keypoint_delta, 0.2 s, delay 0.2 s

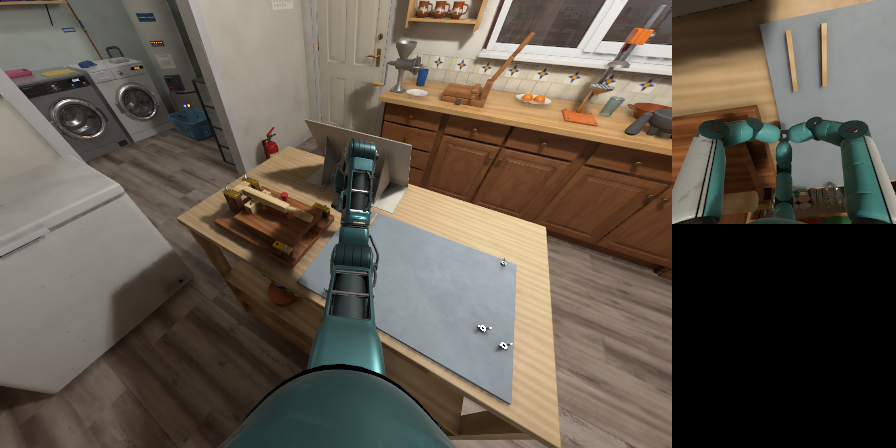R 34 502 564, 0 100 0, 34 0 -94, 12, tips 0 -14 136, 13 7 136, -12 7 136. Base. Head 2 46. Camera 603, 0 72 70, 100 0 0

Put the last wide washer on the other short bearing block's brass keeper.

R418499521500499488497499513t500502498i496498498m504498497 B500500500
